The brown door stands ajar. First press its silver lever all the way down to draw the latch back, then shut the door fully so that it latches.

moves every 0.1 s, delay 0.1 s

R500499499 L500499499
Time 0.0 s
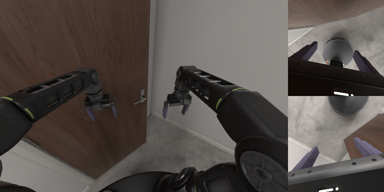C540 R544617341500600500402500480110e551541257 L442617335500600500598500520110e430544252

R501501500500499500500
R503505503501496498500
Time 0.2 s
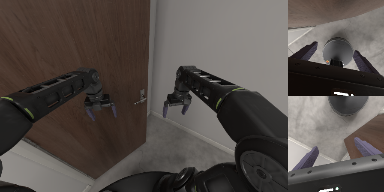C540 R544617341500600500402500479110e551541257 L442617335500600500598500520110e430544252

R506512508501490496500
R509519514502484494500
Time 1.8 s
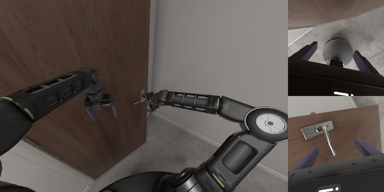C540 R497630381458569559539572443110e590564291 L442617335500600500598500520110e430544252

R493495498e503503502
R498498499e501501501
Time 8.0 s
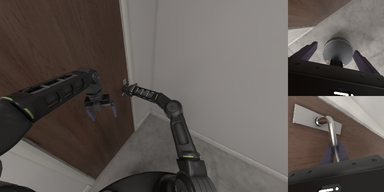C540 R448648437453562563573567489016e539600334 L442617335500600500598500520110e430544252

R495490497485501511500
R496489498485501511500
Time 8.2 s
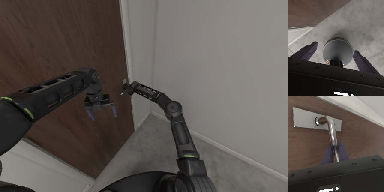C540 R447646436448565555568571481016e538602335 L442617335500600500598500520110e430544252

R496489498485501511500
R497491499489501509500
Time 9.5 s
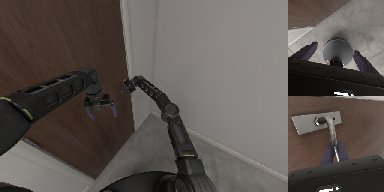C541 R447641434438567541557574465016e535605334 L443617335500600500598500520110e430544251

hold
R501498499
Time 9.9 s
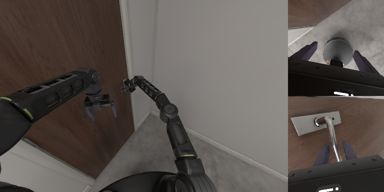C540 R447641434438567541556574463049e534604334 L442617335500600500598500520110e430544251

R513486491500500500540e522494501
R522477485500500500540
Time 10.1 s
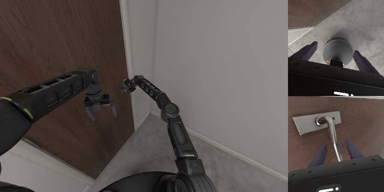C540 R449639433438567541556574463067e540603335 L442617335500600500598500520110e430544251

R527470481500500500539
R530467479
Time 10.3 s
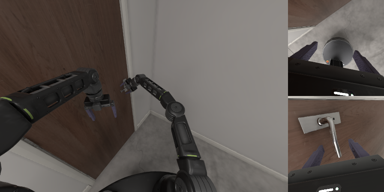C540 R454633429438567541556574463085e549598334 L442617335500600500598500520110e430544251

R529469479
R524474482
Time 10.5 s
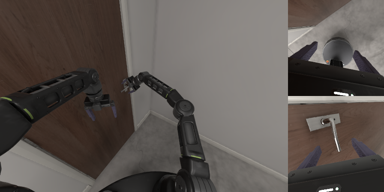C540 R460626425438567542556575463103e557593331 L442617335500600500598500520110e430544251

R517480486
R509488492
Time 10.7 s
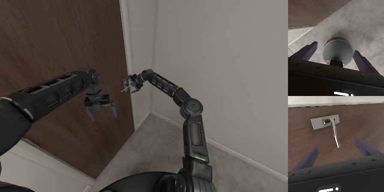C540 R465621422438567542556575464110e562590329 L442617335500600500598500520110e430544251

hold
hold
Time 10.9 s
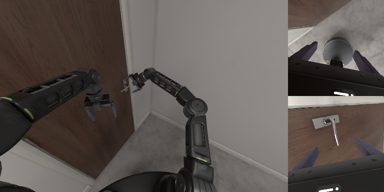C540 R466619421438567541556574463110e562590329 L442617335500600500598500520110e430544251

hold
hold
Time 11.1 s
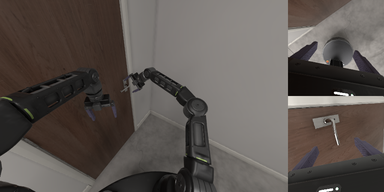C540 R466620421438567541556574463110e562590329 L442617335500600500598500520110e430544251

hold
hold
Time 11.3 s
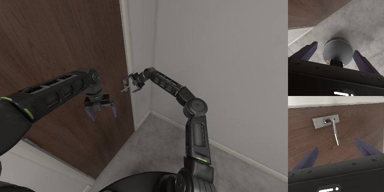C540 R466620421438567541556574463110e562590329 L442617335500600500598500520110e430544251

R501499499
hold
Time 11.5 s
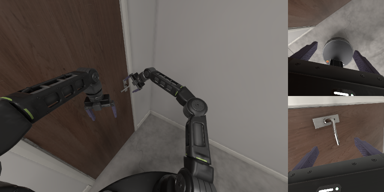C540 R466620421438567541556574463110e562590329 L442617335500600500598500520110e430544251

hold
hold
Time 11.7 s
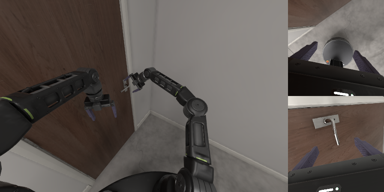C540 R467620421438567541556574463110e562590329 L442617335500600500598500520110e430544251

hold
hold
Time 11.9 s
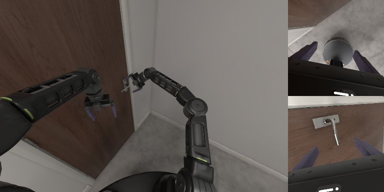C540 R467620421438567541556574463110e562590329 L442617335500600500598500520110e430544251

done
